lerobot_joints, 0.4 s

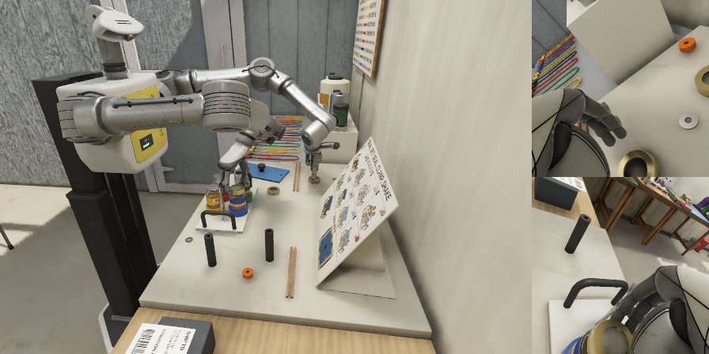R joints 95 29 -99 97 -64 96 31, 422 -49 112, 0 0 -100, -66 -75 0, 43, tips 13 18 134, 26 78 135, 6 77 134, -11 46 60. L joints 94 34 -114 62 -90 85 -45, 696 231 43, 0 0 -100, 0 -100 0, 69, tips 12 -8 134, 26 -93 135, 7 -94 135, -11 -43 71. Torso joints 702. Base. Camera 650 -870 583, -13 88 -46, 99 13 -2
{"right_j1.pos": 95.5, "right_j2.pos": 29.0, "right_j3.pos": -98.9, "right_j4.pos": 96.7, "right_j5.pos": -63.6, "right_j6.pos": 95.8, "right_j7.pos": 31.2, "right_grip.pos": 41, "right_thumb_x.pos": 13.3, "right_thumb_y.pos": 18.2, "right_thumb_z.pos": 133.7, "right_index_x.pos": 25.9, "right_index_y.pos": 78.1, "right_index_z.pos": 134.8, "right_middle_x.pos": 6.1, "right_middle_y.pos": 76.6, "right_middle_z.pos": 134.1, "right_ring_x.pos": -10.8, "right_ring_y.pos": 46.5, "right_ring_z.pos": 60.1, "left_j1.pos": 93.6, "left_j2.pos": 34.3, "left_j3.pos": -114.1, "left_j4.pos": 62.4, "left_j5.pos": -90.5, "left_j6.pos": 84.9, "left_j7.pos": -44.7, "left_grip.pos": 67, "left_thumb_x.pos": 11.7, "left_thumb_y.pos": -8.3, "left_thumb_z.pos": 133.7, "left_index_x.pos": 25.7, "left_index_y.pos": -93.4, "left_index_z.pos": 135.2, "left_middle_x.pos": 6.8, "left_middle_y.pos": -93.8, "left_middle_z.pos": 135.3, "left_ring_x.pos": -10.7, "left_ring_y.pos": -43.1, "left_ring_z.pos": 71.3, "t1.pos": 701.6, "forward.pos": 0.0, "left.pos": 0.0, "turn_left.pos": 0.0}

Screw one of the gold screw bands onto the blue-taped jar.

{"right_j1.pos": 88.4, "right_j2.pos": 38.7, "right_j3.pos": -97.5, "right_j4.pos": 96.6, "right_j5.pos": -51.6, "right_j6.pos": 79.0, "right_j7.pos": 62.5, "right_grip.pos": 27, "right_thumb_x.pos": 17.6, "right_thumb_y.pos": 63.4, "right_thumb_z.pos": 118.0, "right_index_x.pos": 23.5, "right_index_y.pos": 56.6, "right_index_z.pos": 128.8, "right_middle_x.pos": 5.8, "right_middle_y.pos": 57.7, "right_middle_z.pos": 127.5, "right_ring_x.pos": -10.8, "right_ring_y.pos": 45.9, "right_ring_z.pos": 60.3, "left_j1.pos": 93.7, "left_j2.pos": 34.3, "left_j3.pos": -114.1, "left_j4.pos": 62.3, "left_j5.pos": -90.4, "left_j6.pos": 85.0, "left_j7.pos": -44.8, "left_grip.pos": 67, "left_thumb_x.pos": 11.9, "left_thumb_y.pos": -7.4, "left_thumb_z.pos": 134.4, "left_index_x.pos": 25.3, "left_index_y.pos": -93.8, "left_index_z.pos": 135.8, "left_middle_x.pos": 6.8, "left_middle_y.pos": -93.8, "left_middle_z.pos": 135.4, "left_ring_x.pos": -10.8, "left_ring_y.pos": -43.5, "left_ring_z.pos": 70.7, "t1.pos": 700.9, "forward.pos": -0.1, "left.pos": 0.1, "turn_left.pos": 0.0}
